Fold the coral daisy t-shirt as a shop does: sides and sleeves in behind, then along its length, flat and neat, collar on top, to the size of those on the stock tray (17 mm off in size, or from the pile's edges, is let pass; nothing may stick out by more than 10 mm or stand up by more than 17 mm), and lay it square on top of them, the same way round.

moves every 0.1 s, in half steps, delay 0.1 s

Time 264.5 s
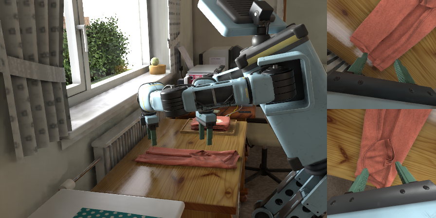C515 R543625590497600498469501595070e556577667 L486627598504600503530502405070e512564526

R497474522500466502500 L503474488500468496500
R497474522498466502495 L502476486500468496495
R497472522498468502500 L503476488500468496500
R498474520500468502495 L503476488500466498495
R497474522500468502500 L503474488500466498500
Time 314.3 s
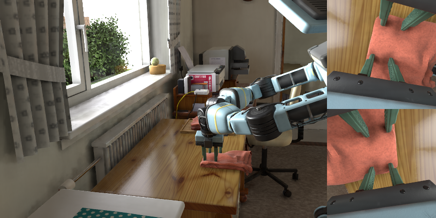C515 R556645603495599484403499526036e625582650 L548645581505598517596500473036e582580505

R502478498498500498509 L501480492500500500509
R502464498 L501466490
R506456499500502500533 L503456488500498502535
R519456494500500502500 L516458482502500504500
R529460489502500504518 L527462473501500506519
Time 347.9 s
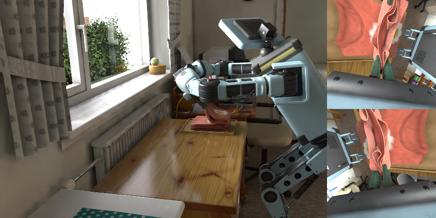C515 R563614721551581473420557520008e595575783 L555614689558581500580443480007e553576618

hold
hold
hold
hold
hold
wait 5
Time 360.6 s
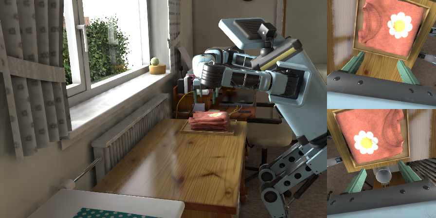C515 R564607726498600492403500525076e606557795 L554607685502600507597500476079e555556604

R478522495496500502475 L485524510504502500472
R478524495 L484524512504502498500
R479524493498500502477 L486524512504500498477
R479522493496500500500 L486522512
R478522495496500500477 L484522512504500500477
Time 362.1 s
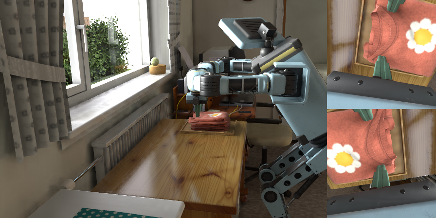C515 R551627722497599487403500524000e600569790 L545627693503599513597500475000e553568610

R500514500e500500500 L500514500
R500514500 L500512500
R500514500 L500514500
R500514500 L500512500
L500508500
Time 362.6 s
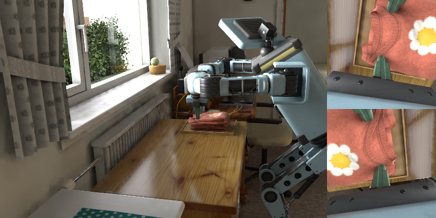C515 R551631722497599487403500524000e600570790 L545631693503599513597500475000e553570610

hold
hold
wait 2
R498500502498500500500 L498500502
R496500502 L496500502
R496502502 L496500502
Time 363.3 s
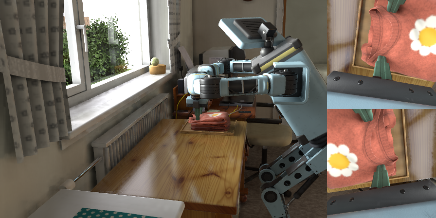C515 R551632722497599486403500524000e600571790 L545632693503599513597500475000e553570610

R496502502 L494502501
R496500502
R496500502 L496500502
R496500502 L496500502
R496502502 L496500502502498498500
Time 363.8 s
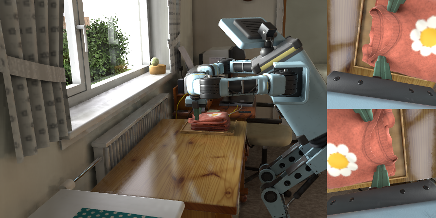C515 R550632723497599486403501524000e600571790 L544632693503599513597500475000e553571610

L496500502
R498500502 L496500500500500500500
hold
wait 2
R498502500 L498502502
hold
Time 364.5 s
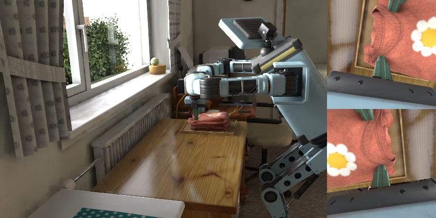C515 R549632723497599486403501524000e600571789 L543632693504599514597500476000e553571610

L496502502
R498500500
L496500502
R498500500 L496500502
R498502500502500502500 L496500502
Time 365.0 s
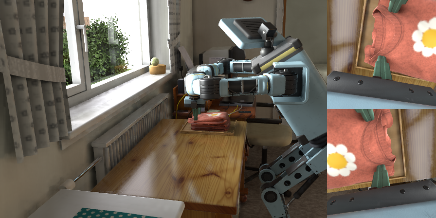C515 R549632723497599486403501524000e600571789 L542632694504599514597500476000e553571611

R496502502 L496502500
L496502500
L494500501
R498500500 L494500501
hold
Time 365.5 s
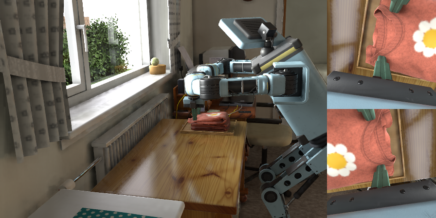C515 R549632723496599487403500524000e600571789 L541632694504599514597500476000e553571611

R498500500
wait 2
L498500502
L496500502
L496502502
L496502502
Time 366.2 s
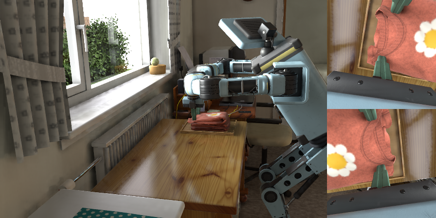C515 R548632723496599487403499524000e600571789 L540632694504599514597500476000e553571612

hold
L496500502
hold
L496500502
hold
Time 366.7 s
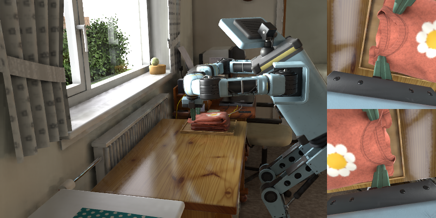C515 R548632723496599487403499524000e600571789 L539632694504599514597500476000e553572612

L498500502
hold
hold
hold
R500494500 L498492500500500502500
R500486500 L498484500
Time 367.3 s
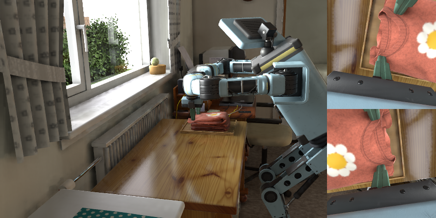C515 R548632723496599487403500524000e600571789 L539632695504599514597500476000e553572612

R500482500 L500480500
R500482500 L502482498e500484498
R500482500 L500480498
R500480502500500498517 L500478498500500500517
R506472503 L509472495
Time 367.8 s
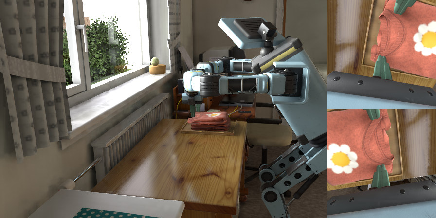C515 R548627723496599487403500524000e600569789 L539627694503599514597501476000e553568612

R512462501500500500533 L517464492500500500532
R518458502 L520458488
R518458504500500500522e509472509 L520456488500500500520
R516458504 L520458488
R518460502500500500515 L522460488498500500515e503472488
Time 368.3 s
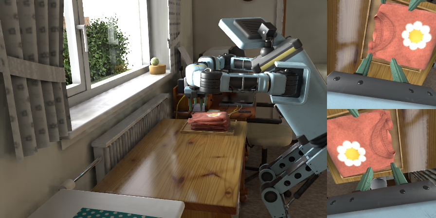C515 R552617724496599487403500524049e602564791 L543617692503599514597501476050e553564609

R522468503 L522468488
R524478503502500498512 L524480489496500500512
R526484503504500498500 L522484486496500500500
R526484503504500498512 L522484486496500500512
R526484503504500498500 L524484487496500500500
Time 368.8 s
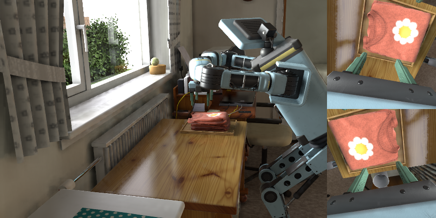C515 R558610725497599488403500524080e604560793 L549609688502599511597501476081e554559606

R528484501504500498512 L524486489496500502512
R528484501504500498500 L524484489496500502500
R526484503504500498513 L524484489496500500512
R526484503 L524484487496500500500
R524486503502500498500 L522486488
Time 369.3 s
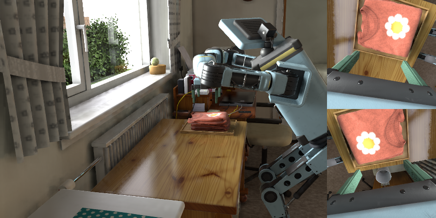C515 R565605725498600492403500524110e606557795 L555605685502600508597500476110e555555605

R516492502 L513490493
L504498497498500500500
R500500500 L500500500
hold
hold
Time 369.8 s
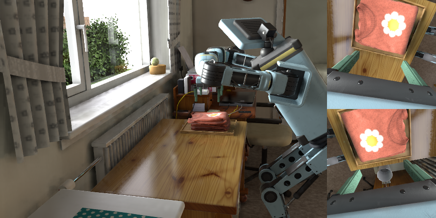C515 R568604725498600493403500525110e607556796 L558603684501600506597500476110e555554604

hold
R512512487500500500482e498496498 L514514498502500500482e501500492
R523524477498500502463 L529526497504500500463
R529530473 L535530496
R527530473498500500463 L534530498502500498468
R527530473496500500500 L532530498504500498500
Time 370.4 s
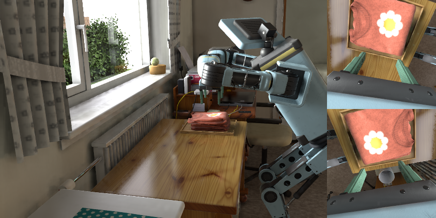C515 R572608721498600492403500525077e606557795 L563608683501600508597501476074e555555603

R527530473496500500474 L533530496504500498477
R527528473498500502500 L535528496
R527528473498500502477 L534530498502502498477
R527530473496498500500 L534530498504502498500
R527530473496498500477 L533528496504500498477
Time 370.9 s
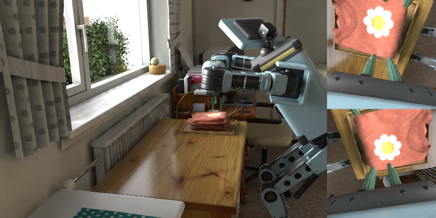C515 R579616714497599490403500525023e604561793 L572616683502599511597500475023e554560602

R527528473498500502500 L533528496e498510498
R525528475498500502500e489508489 L530530498502500498500e498510502
R516526486498500500500 L520526498
R505524495 L508524499
R500524500 L500524500
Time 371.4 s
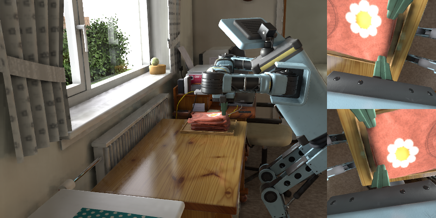C515 R585623707496599487403500524000e601564790 L580623682503599514597500475000e554564602

R500522500 L500522502
R500522500 L500522500
R500522500 L500522500
R500522500 L500524500
R500520500 L500520500
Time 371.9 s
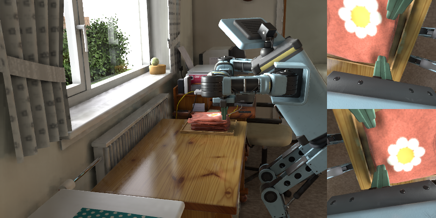C515 R585630707497599487403500524000e600568790 L580630682504599513597500475000e554568602

R500514500 L500512500
hold
hold
L500504500
R500504502
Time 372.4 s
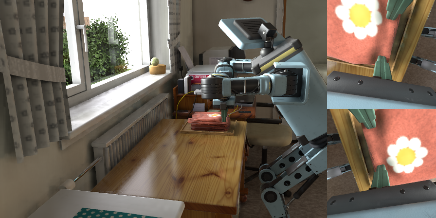C515 R585632707496599487403500524000e600570790 L580632682503599514597500475000e554569602

R500506500 L500506500
R500506500
L500506500
R500506500
L500508500
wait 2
R500508500
hold
R500506500 L500508502
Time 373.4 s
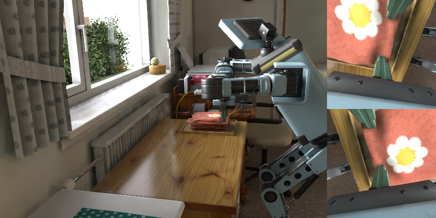C515 R585632707496599487403499524000e600570790 L580633682503599514597500475000e554570602

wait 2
R500490500 L500490500
R500474500 L500474500
R500464500498500500500 L498464500
R500464504 L500462502
R500476516 L506474515
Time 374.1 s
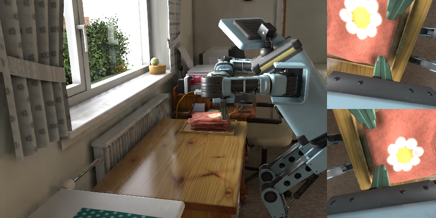C515 R585628707497599487403500524000e601568790 L580628682504599513597500475000e554567602

R503490529 L511490529
R506498537 L510498535
R504500535 L510500533
R504508521 L508506521
R501516506 L503514506
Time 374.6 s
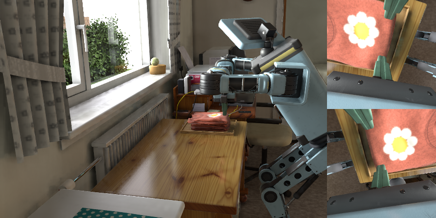C515 R586625714496599486403500524000e606566796 L582625689504599513597500475000e553566610

R500520500 L500520500
R498520500 L498520498e500506500
R500518500e498504500 L500520500e500504500
R500518500 L500518500
R500518500 L500520500
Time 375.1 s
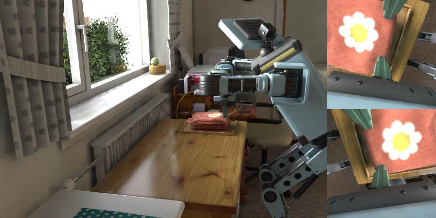C515 R586629715497599486403500524000e607569797 L582629690504599513597500475000e553568611

R500520500 L500518500
R500512500 L500512500
hold
R500502500
hold
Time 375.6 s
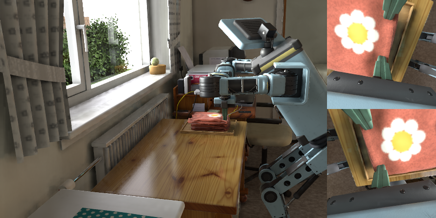C515 R586633715496599486403500524000e607571797 L582632690503599514597500475000e553569611

hold
R500504500
L500506500
R500506500 L500508500
hold
R500506500
L500508500
hold
R500508500
hold
R500506500
hold
L500508500
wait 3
L500506500
R502504498
R504504498 L500504500
R504504498
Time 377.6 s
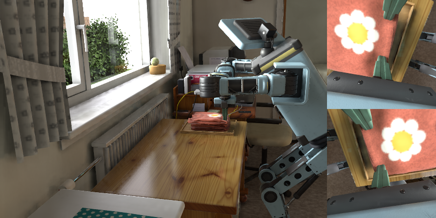C515 R587633715496599486403500524000e607571797 L582633690503599514597500475000e553570611

hold
R506502499
hold
R506504499
R506504499 L500504500
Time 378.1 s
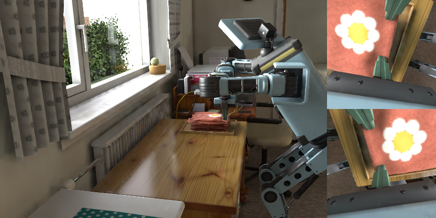C515 R587633715496599486403499524000e607571797 L582632690503599514597500475000e553570611

hold
hold
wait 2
R504488502 L500488500
R505470507500500496500 L500474500
R503460508 L500466500
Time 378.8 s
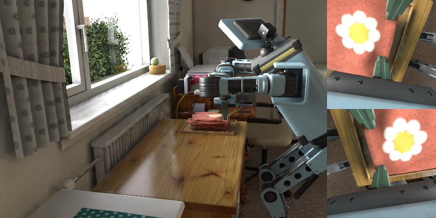C515 R588632715496599486403500524000e607570797 L582631690503599513597500475000e553569611

R501462510500502498514 L500466502500498500500
R499466522500500500510 L502476514
R498472536500500500520 L506490531
R497474544 L509498539
R497474542500500500530 L510500537
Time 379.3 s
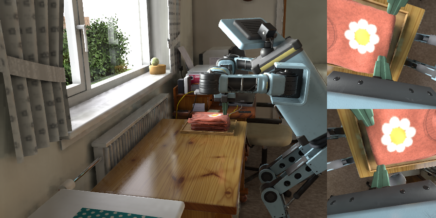C515 R588622720497599486403501524000e612566801 L583625693503599514597500476000e553566614

R495476528 L505506523
R490478513500500500526e511484507 L501514506
R487480505 L498518500e500504500
R488480503500500498515 L500520500
R489480505500500500500 L500518500
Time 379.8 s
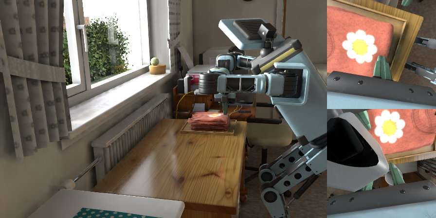C515 R586616727497599486403501525040e617562805 L584627698503599513597500476000e553567620

R489482505500500500510 L500520500
R490480503 L500518500
R490482503 L500518500
R494488503
L500504500
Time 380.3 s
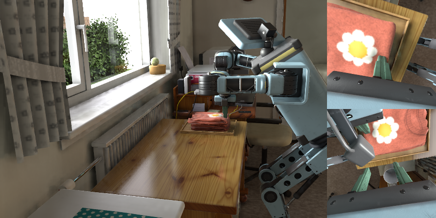C515 R584610728498599486403501524060e617560805 L584632698503599514597500476000e553569620

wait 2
L500502500
L500504500
L500506500
L500506500
L500506500
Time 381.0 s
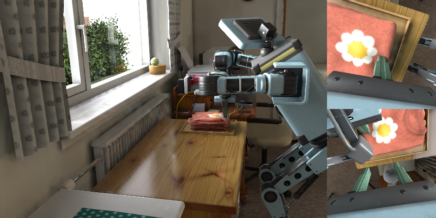C515 R583610728498599486403501524060e617560805 L584633698503599514597500476000e553570620

L500508500
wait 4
L502508500
hold
hold
L500508500
hold
hold
R492498499502500500505 L500492500
R486496498502500500510 L502478500500502498500
R484494496 L500468500
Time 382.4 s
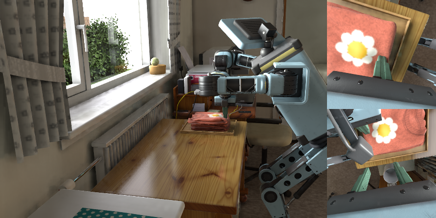C515 R583610728498599487403501524065e617559804 L584632698503599514597500476000e553570620

R486494496502500500505 L498464498500502498517
R486494496 L487462490
R486494498502500500505 L474460481498500500533
R486494498 L466460478
R486494496502500500505 L466460478500500500521
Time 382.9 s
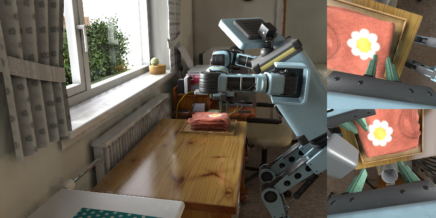C515 R579608727498599488403501525080e614558802 L581622696504599513597499475029e553565616

R486494496 L467460476
R486494496502500498505 L467462476500500500515
R486494498 L468472482e505480478
R484494498502500500505 L469480486496500502512
R486494498 L471484489
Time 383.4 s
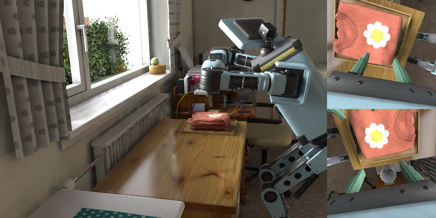C515 R575606726498599490403501524090e612557800 L572613690504599513597499475062e554560608

R486494498502500500505 L471484490496500502512
R486494496 L471484489
R484494496502500500505 L471484489496500502512
R486494496502500500500 L471486489
R486494498502500500505 L471484489496500502512
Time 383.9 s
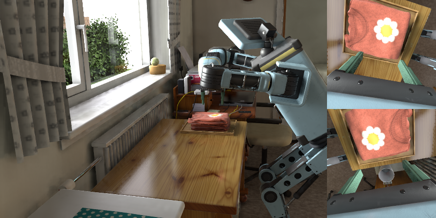C515 R571605726498600491403500524105e609556798 L565608687503599510597499475098e554557606

R486494498502500500500 L469484488
R486494496502500500500 L471484489496500502500
R492496497502500500500
L494498497
L500500500
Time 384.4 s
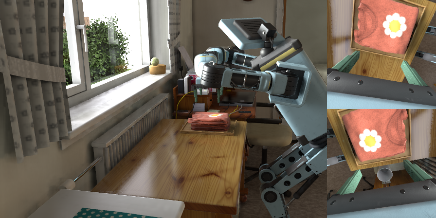C515 R568603725498600493403500524110e607556795 L558604684502600506597499475110e555556604

hold
R498502500500500500487 L502502500500500500483
R492508499498500500500 L514512502502500500500
R488514499498500500482e500504502 L526524503504500498467
R486518500498500502500e498506500 L530528504
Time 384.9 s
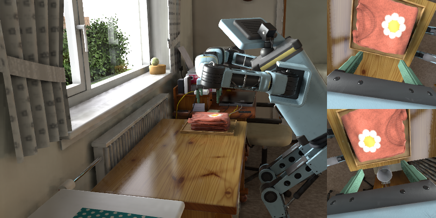C515 R567604725498600493403500524090e607556795 L560606684502600507597500475086e554556604

R486518498498500502486e496508498 L532528504502498500478
R486518498496500502500e496510498 L532528504504498500500
R486518498496500500486 L532530502504500498479
R486516500496500502500 L532526502
R486518498496500502486 L532528502502500498478e499508506
